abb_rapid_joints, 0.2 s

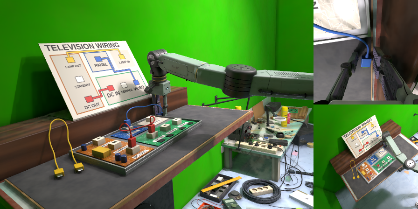R joints -37 97 78 51 87 95 -98, 909 94 36, 12 -14 -98, 98 -13 14, 33. Torso joints 575. Base. Camera 309 951 308, 57 -79 -22, -82 -57 -8
MoveAbsJ [-36.7,96.6,77.6,51.4,86.6,94.9,-98.1], vmax, fine, tool0;
g_MoveTo 32.8;
Set_torso [575.4];
Set_base [0.0,0.0,0.0];

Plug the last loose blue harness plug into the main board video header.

g_MoveTo 0.1;
Set_base [0.0,0.2,0.0];
